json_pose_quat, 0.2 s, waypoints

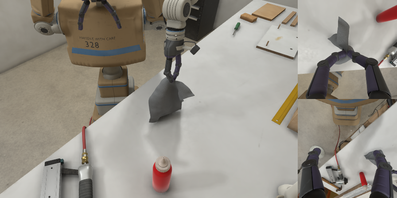R 283 24 1204, 0 0 -100, 0 100 0, 126, tips 0 -74 146, 0 74 147. L 480 283 1090, 22 -1 -98, 76 -63 18, 0, tips 0 7 145, 0 -9 145. Camera 1035 155 1569, -69 5 -72, 8 100 0
{"right": {"position": [0.283, 0.024, 1.204], "rotation": [0.001, 0.000, -1.000, 0.001], "gripper": 0.126, "thumb": [0.000, -0.074, 0.146], "index": [0.000, 0.074, 0.147]}, "left": {"position": [0.480, 0.283, 1.090], "rotation": [0.051, 0.897, 0.428, 0.098], "gripper": 0.000, "thumb": [0.000, 0.007, 0.145], "index": [0.000, -0.009, 0.145]}}

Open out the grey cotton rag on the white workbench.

{"right": {"rotation": [0.001, 0.000, -1.000, 0.000]}, "left": {"position": [0.477, 0.326, 1.110], "rotation": [0.037, 0.910, 0.392, 0.126], "thumb": [0.000, -0.014, 0.132], "index": [0.000, 0.022, 0.126]}}
